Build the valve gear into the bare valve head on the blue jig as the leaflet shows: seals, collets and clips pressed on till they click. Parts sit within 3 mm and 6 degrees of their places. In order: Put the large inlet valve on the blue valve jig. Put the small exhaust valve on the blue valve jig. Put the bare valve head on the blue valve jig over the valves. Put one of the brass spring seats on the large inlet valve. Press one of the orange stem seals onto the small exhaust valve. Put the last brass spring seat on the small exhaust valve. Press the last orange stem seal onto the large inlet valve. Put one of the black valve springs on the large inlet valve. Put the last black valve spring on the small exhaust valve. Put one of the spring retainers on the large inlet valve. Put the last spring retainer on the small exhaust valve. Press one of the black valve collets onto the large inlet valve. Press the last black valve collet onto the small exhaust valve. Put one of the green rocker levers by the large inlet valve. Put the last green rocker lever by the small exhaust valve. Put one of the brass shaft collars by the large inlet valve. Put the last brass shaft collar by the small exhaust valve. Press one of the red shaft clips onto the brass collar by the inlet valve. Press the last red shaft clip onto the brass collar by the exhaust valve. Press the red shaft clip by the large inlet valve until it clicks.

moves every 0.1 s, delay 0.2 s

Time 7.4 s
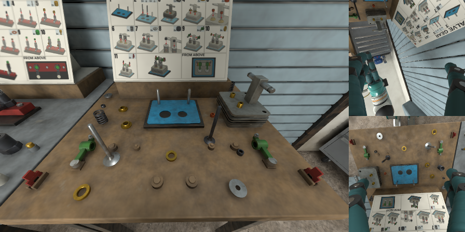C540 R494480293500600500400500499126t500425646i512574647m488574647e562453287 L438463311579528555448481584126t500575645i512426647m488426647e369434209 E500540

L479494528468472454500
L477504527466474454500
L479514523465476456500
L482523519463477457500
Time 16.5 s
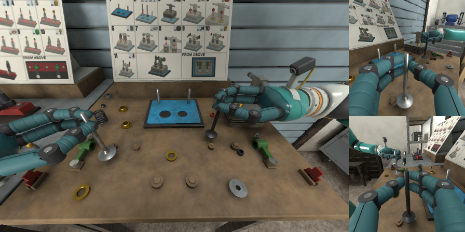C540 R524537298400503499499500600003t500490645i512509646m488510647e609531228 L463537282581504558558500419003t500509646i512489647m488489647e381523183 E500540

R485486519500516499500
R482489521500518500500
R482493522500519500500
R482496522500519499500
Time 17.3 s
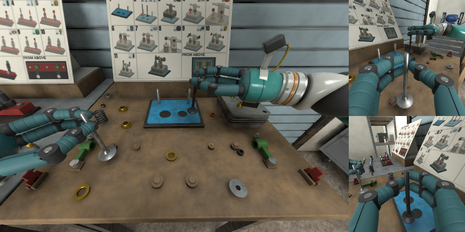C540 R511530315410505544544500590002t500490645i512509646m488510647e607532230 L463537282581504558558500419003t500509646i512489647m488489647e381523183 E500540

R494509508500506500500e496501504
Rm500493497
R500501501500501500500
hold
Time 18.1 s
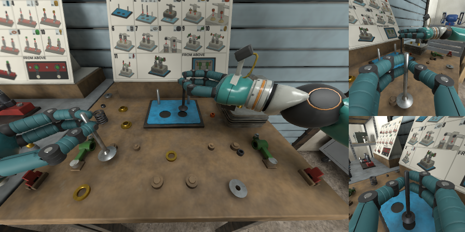C540 R507534320418505557557500582002t500490645i512509646m488509646e606531233 L463537282581504558558500419003t500509646i512489647m488489647e381523183 E500540

R500509499
R500511499501499500500e490510491
R500510500501499500500e490510492
R500508500e492508494
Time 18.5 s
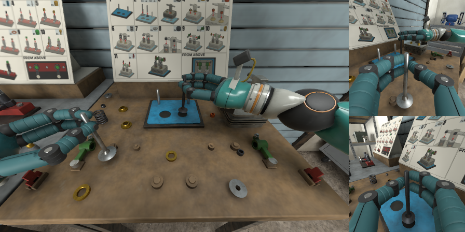C540 R507537320418505556556499583002t500490645i512509646m488509646e603535230 L463537282581504558558500419003t500509646i512489647m488489647e381523183 E500540

R500507499e495505496
R500503500e497503498 Lt500491496i500508496
R500503500e498501499
Re499500499
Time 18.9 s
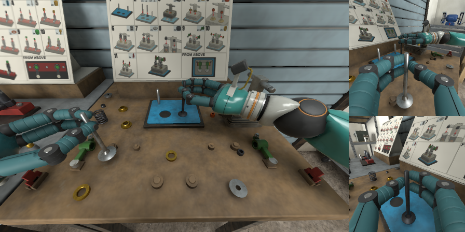C540 R507540320417504556556498583002t500490645i512510646m488509646e600537228 L463537282581504558558500419003t500509646i512489647m488489647e381523183 E500540

Ri500496499
Rt500503499
R500501500t500499503i500499502m500499502
hold
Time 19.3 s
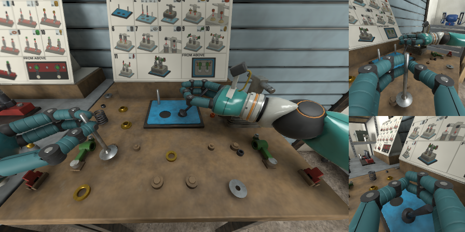C540 R507541320417504556556498583000t500496643i512505645m488505645e600538228 L463537282581504558558500419003t500509646i512490646m488489647e381523183 E500540

Rt500497501i500502501m500502501
Rt500504498i500497499m500497499
Rt500508496i500494497m500494497
Rt500509496i500493497
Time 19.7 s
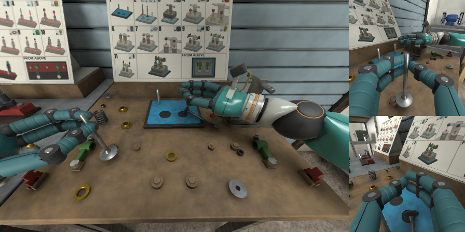C540 R507541320417504556556498583000t500494645i512506646m488506646e600538228 L463537282581504558558500419003t500509646i512490646m488489647e381523183 E500540

Rt500507497m500494498
Rt500505498i500495498m500496498 L501498502
Rt500497500i500502500m500503500 L505494507
Rt500487501i500512501m500512501 L512490515501501500500
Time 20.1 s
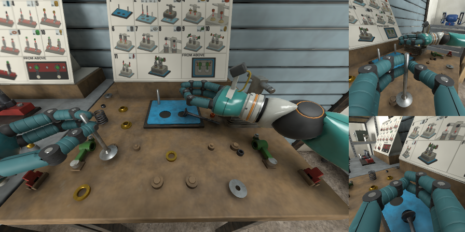C540 R507541320417504556556498583000t500496644i512504646m488504646e600538228 L463537282581504558558500419003t500509646i512490646m488489646e381523183 E500540

Rt500483501i500516501m500516501 L521486526501502500500i500507497
R502500499 L528486535500503500500
R505500497 L531489541500503500500e498495567
R509499494501500498500 L532492542501503500500
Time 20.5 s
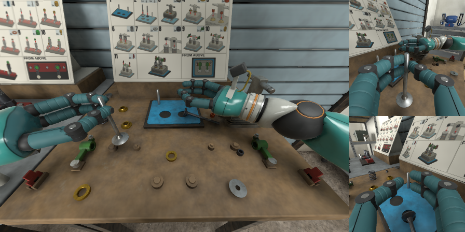C540 R507541320417504556556498583019t500481645i512517647m488517647e600538228 L471532293583503556556500417003t500509646i512489646m488489646e379523200 E500540

R514498490504500493500e522487497 L531495540
R516498490506499488500t500494500i500506500m500506500e533476504 L529498536500502501500
R514498493507499484500t500488500i500512500m500512500e532471511 L522502528500502501500
R510497496509498482500e518483505 L517505522
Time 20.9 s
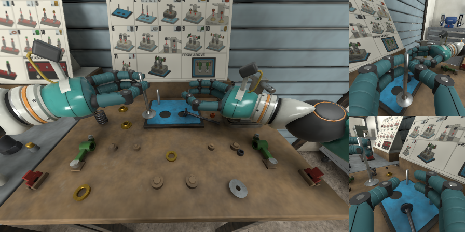C540 R512541317418510556555488583026t500478645i512521647m488521647e609532227 L485530310585503553553501415003t500509646i512490646m488489646e383522226 E500540

R508496496510498480500e505496497 L514506519500501500500
R509497497511497474500e503498500 L511507514
R511495499514495468500e507490509 L507508508
R512495501515492465500e511481518 L503506504
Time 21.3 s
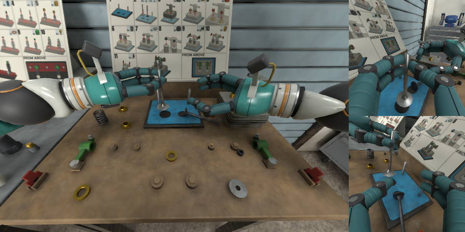C540 R517539315421526556544460581047t500467645i512532647m488532647e614527228 L491532318586503551551501414003t500509646i512490646m488489646e390525234 E500540

R511493502515489464500e512473526
R510495502513487465500 L500500500
R509495503512486465500
R509495503510484465500
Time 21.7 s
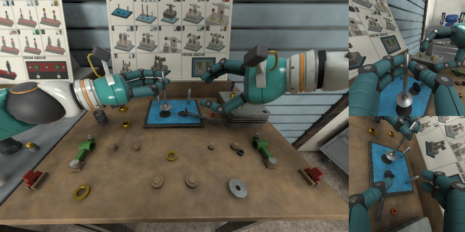C540 R522538315434552554503430571048t500467645i512532647m488532647e619517238 L492534319586503551551502414003t500509646i512490646m488489646e391526234 E500540

R508494503509483466500
R508495504507481467500
R507495504506479467500
R507495504504478467500
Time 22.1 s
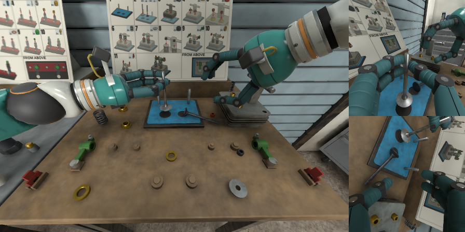C540 R526536317456576548444435551048t500467645i512532647m488532647e619501253 L492534319586503551551501414003t500509646i512490646m488489646e391526234 E500540

R506496504502478468500
R506496504500477470500
R506496504498477472500
R506496504497476472500 Li500506498
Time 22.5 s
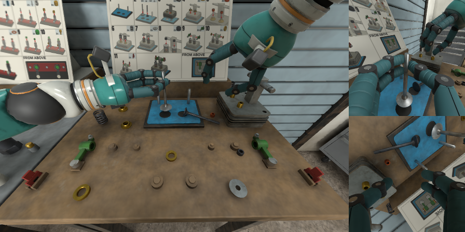C540 R529535319477588541411464527048t500467645i512532647m488532647e612488266 L492534319586503551551501414003t500509646i512490646m488489646e391526234 E500540

R506497505495475472500
R506497505493473472500e474475522
R506497505491473473500e472474521
R507497505489473474500e471478518
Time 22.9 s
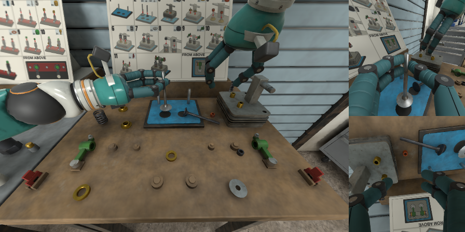C540 R533534321502595531401505490048t500467645i512532647m488532647e602478276 L492534319586503551551501414003t500509646i512489646m488489646e391526234 E500540

R507499505487473474500
R507499506486473475500
R507500506484473476500
R508500505481474478500e468486511
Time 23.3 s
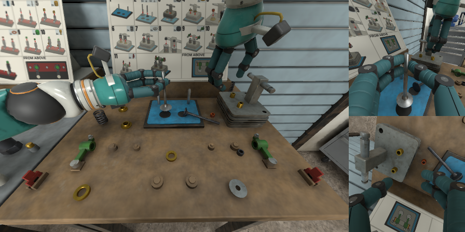C540 R537533323529594521421535449048t500467645i512532647m488532647e589471283 L492534319586503551551502414003t500509646i512489646m488489646e391526234 E500540

R508501505479475478500e466479510
R509502505478475479500e463477509
R510504504476476480500e462482506
R512505504477480482500e466490504
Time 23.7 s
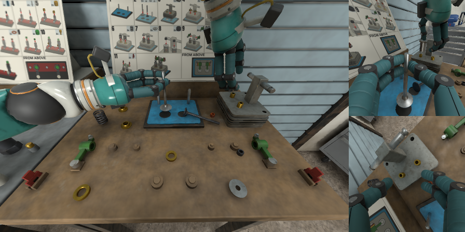C540 R541534325553584509460535415048t500467645i512532647m488532647e574463287 L492534319586503551551501414003t500509646i512489646m488489646e391526234 E500540

R513507503479483485500e474501502
R512508501486488490500e486505501
R509505501493494495500e494501500
R505503500497498498500e498500500
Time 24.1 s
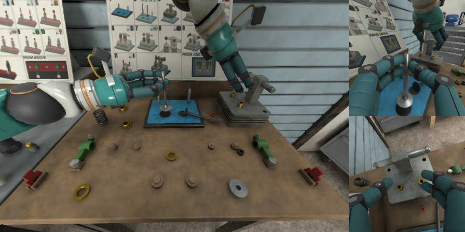C540 R547536326570572502489513401048t500467645i512532647m488532647e563462288 L492533319586503551551502414003t500509646i512489646m488489646e391526234 E500540

hold
hold
hold
R496500498501500504500t500503500i500496500m500496500 L499503500
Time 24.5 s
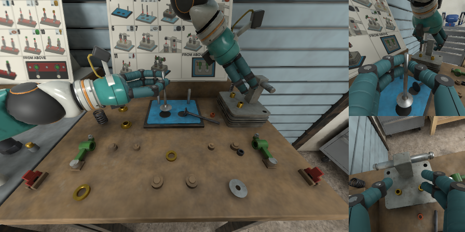C540 R548536326571570501491511401048t500467645i512532647m488532647e562462288 L492534319586503551551501414003t500509646i512489646m488489646e391526234 E500540

R491500496501501508500t500512500i500488500m500488500 L499506500500500501500
R486501493502502515500i500488500m500488500 L499509500
R483504489503502521500i500493500m500492500 L499512501499499501500
R484506487503503525500t500504499i500496499m500496499 L499512500
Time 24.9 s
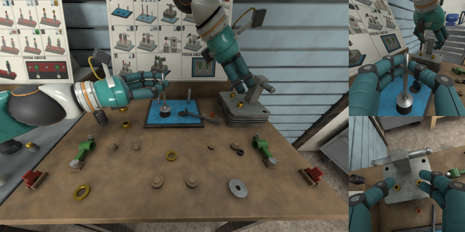C540 R544537324562578502489511401031t500476645i512523647m488524647e566460288 L491536320586504551551502414003t500509646i512489646m488489646e392527234 E500540

R486509488503503525500t500503500i500496500m500496500 L500510500
R488512489502503525500i500497499m500498499e537502491 L500507500
R488513489502503525500t500505499i500496499m500496499 L500504500
R489515489502504525500t500501500i500499500m500499500 L500502500
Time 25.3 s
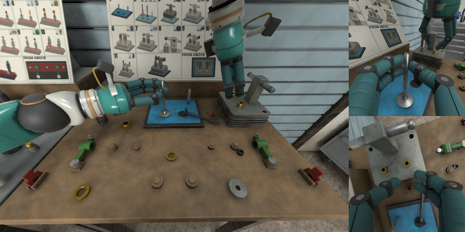C540 R537541319530595503481509402021t500480645i512519647m488519647e582460285 L491540320585505552552501415003t500509646i512489646m488489646e394530232 E500540

R490518490501504524500t500503499i500497500m500497500
R491521492501503522500t500500501i500500501m500500501
R492522494501502518500t500499501
R495517497501501512500
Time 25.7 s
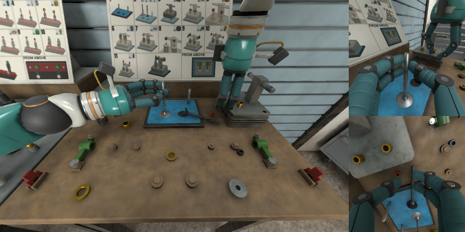C540 R531549314495600504473503404016t500483645i512516646m488516646e597467279 L491541320585505552552502415003t500509646i512489646m488489646e394530232 E500540

R497510499
R499504500500500502500
R500502500
hold
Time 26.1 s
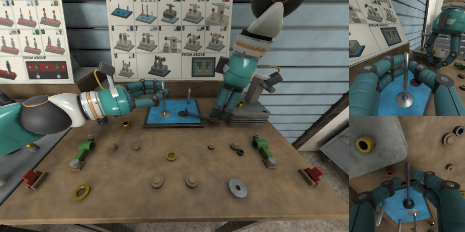C540 R530554313484599505472500404018t500482646i512517647m488517647e601471277 L491541320585505552552502415003t500509646i512489646m488489646e395530232 E500540

hold
R499503499500501500500 Lt500496498i500503499m500504499
R499506499 Lt500501500i500501500m500501500
R499510499500501500500 Lt500502500i500498500m500498500
R498513500500502500500 L499500500t500502500i500497500m500497500
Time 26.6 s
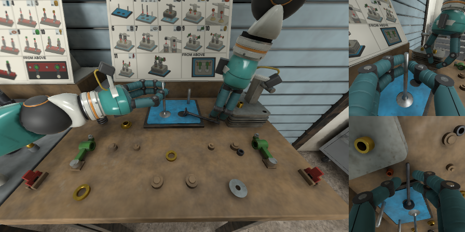C540 R529555313484599505471500404018t500482646i512517647m488517647e601472277 L491541320585505552552501415004t500510646i512489647m488489647e395530232 E500540

R497513500 L496500498t500503500i500496500m500496500
R498510500 L493499496t500509500i500492500m500492500
R500506500 Lt500509500e500503493
R500502500 L499499499e506508492
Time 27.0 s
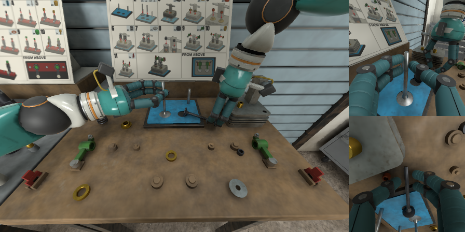C540 R529560313484599505470500405018t500482646i512517647m488517647e600475277 L490541319585505552552501415010t500513646i512486647m488486647e393530230 E500540

L500500500e511512491
Le513513490
Le515514489
R500501500t500505500i500494500m500494500 L496500498501500502500e509510489
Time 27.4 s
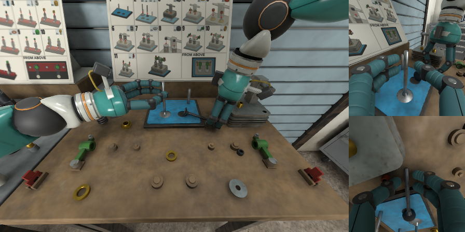C540 R529561313484599505470500405018t500482646i512517647m488517647e599475277 L489541319585505552552502415024t500521646i512480647m488480647e397534226 E500540

R500502500 L489500493503501506500e494499490
R499502500t500505500i500494500m500494500 L484497490508502512500
Rt500505500i500494500m500494500 L483496491512503519500
Rt500505500i500494500m500494500 L486497492514504524500
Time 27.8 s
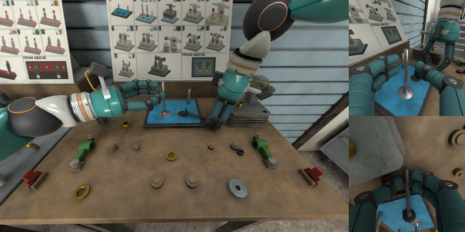C540 R529561313484599505470500405010t500486646i512513647m488513647e599476277 L486540317585508552551508414024t500521646i512479647m488479647e395534223 E500540

Rt500501500i500494500m500494500 L488495494516505526500
Rt500504498i500497498m500497498 L490494495517507527500
Rt500509496i500494497m500494497 L491494495516509527500
Rt500513494i500493496m500492496 L491494496515511527500
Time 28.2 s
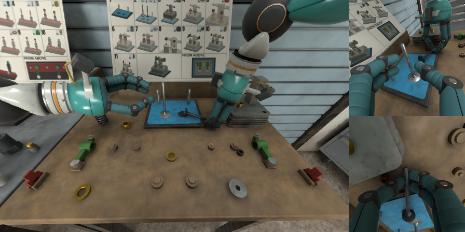C540 R528562313484599505470500405005t500487647i512509648m488509648e599476278 L480539313582527550536543417024t500521646i512479647m488479647e383520228 E500540

Rm500492496 L492494496515512526500
R501499500t500512495i500492497m500491496 L492493497514513525500
R500497500 L492493496513515525500
R500494500 L493493496513517525500
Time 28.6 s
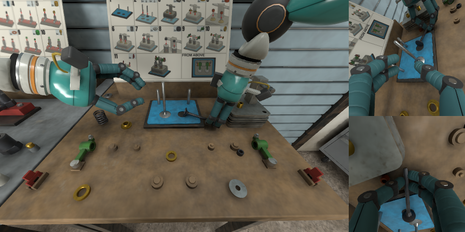C540 R528562313484599505470500405003t500489645i512509647m488509647e599476277 L476537311575548546501568427024t500521646i512479647m488479647e377509235 E500540

R500491500 L494494496512518525500
R500488500 L494494497511519524500
R500486500 L493493497510521524500
R500488500 L493493496509522524500
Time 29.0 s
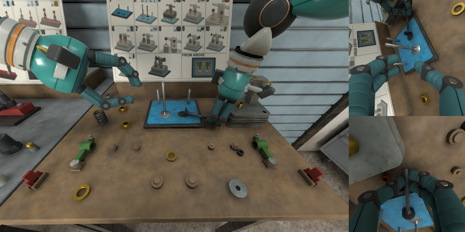C540 R528559313484599505470500405003t500489646i512509647m488509647e600474277 L473535309564566539457573446024t500521646i512479647m488479647e376497243 E500540

R500492500 L493493496508523523500
R500496500 L493494497507524522500
R500498500 L493494497506524521500
R500499500 L494495497505525520500
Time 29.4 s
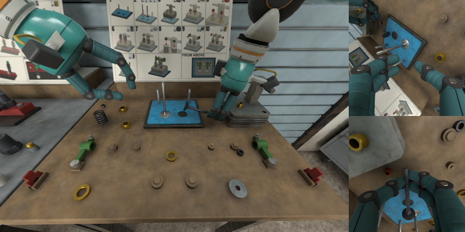C540 R528555313484599505470500405003t500489646i512509647m488509647e600472277 L470532307549582530421556476024t500521646i512479647m488479647e378487251 E500540

L493495497503526519500
L493495496502526519500
L492495496501527518500
L492495496500527517500
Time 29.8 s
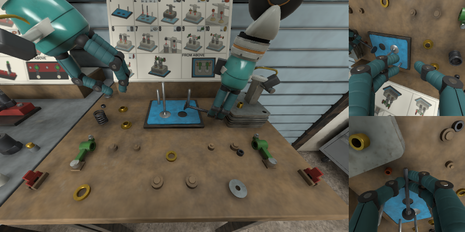C540 R528554313484599505470500405003t500489646i512509647m488509647e600472277 L466531306533592520406531513024t500521646i512479647m488479647e382480259 E500540

L492495496498528516500
L490497495497528515500
L489497494496528514500
L491498495496523512500e510487510
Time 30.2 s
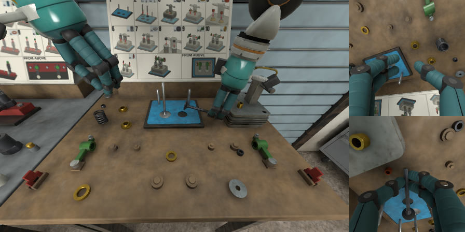C540 R528554313484599505470500405003t500489646i512509647m488509647e600472277 L462529304515598509414508551024t500521646i512479647m488479647e387475265 E500540

L493499497497517509500e507489508
Re499497501 L495499498497510505500
L498500498498504502500
L499499499500501501500
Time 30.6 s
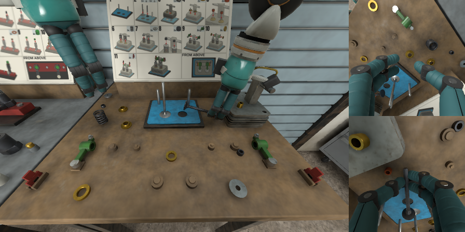C540 R528554313484599505470500405003t500489646i512509647m488509647e600471277 L458528301501600501433500575024t500521646i512479647m488479647e390471268 E500540

L500501500
hold
R500498500
R500494500
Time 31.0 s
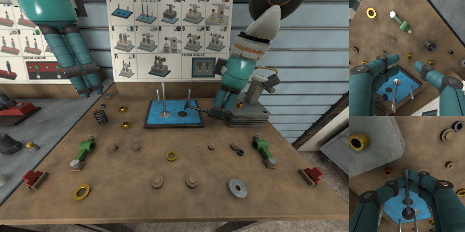C540 R529554313484599505470500405003t500489646i512509647m488509647e600471277 L457528301500600500435500576024t500521646i512479647m488479647e391471268 E500540

R500488500500501499500
R500483498499503498500
R499483496498508497500
R498487494497514494500
